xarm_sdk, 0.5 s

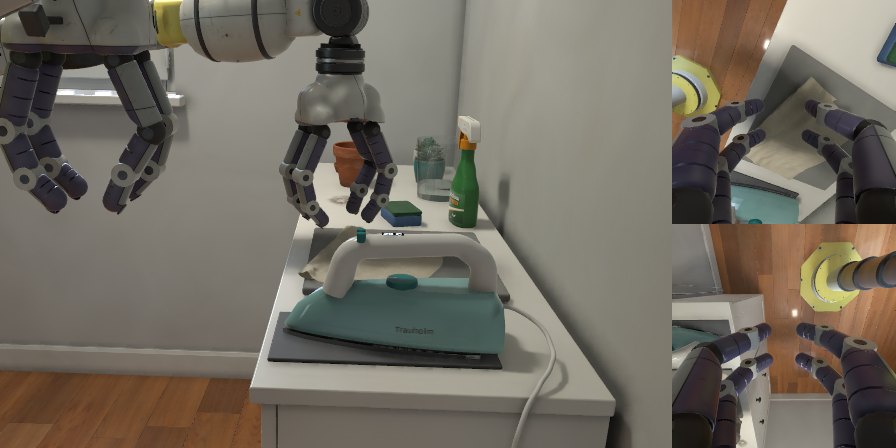R 450 -88 1019, 0 0 -100, -86 51 0, 40, tips 30 -33 234, 29 33 235, -29 33 235, -29 -33 234. L 896 132 886, 0 -2 -100, 100 -5 0, 66, tips 29 46 235, 29 -45 235, -29 -46 235, -29 45 234. Camera 331 -857 1201, 47 83 -29, 87 -49 2
right.set_servo_cartesian([450.4, -88.2, 1019.4, -179.9, 0.0, -120.6])
right.set_gripper_position(169)
right.move_thumb(29.6, -32.7, 234.4)
right.move_index(29.5, 33.0, 234.7)
right.move_middle(-29.5, 33.0, 234.6)
right.move_ring(-29.5, -33.0, 234.4)
left.set_servo_cartesian([896.0, 132.0, 886.4, -179.8, 1.4, 87.4])
left.set_gripper_position(276)
left.move_thumb(29.3, 45.8, 234.6)
left.move_index(29.5, -45.4, 234.8)
left.move_middle(-29.5, -45.6, 234.6)
left.move_ring(-29.5, 45.5, 234.4)

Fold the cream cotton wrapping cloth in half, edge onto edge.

right.set_servo_cartesian([450.3, -88.2, 1019.3, -179.9, 0.0, -120.5])
right.set_gripper_position(170)
right.move_index(29.5, 33.3, 234.8)
right.move_middle(-29.5, 34.1, 234.4)
right.move_ring(-29.5, -33.0, 234.5)
left.set_servo_cartesian([912.7, 149.5, 884.3, -180.0, 0.7, 66.0])
left.move_thumb(29.3, 45.4, 235.0)
left.move_index(29.5, -46.0, 235.0)
left.move_middle(-29.5, -45.4, 234.9)
left.move_ring(-29.5, 45.9, 234.5)
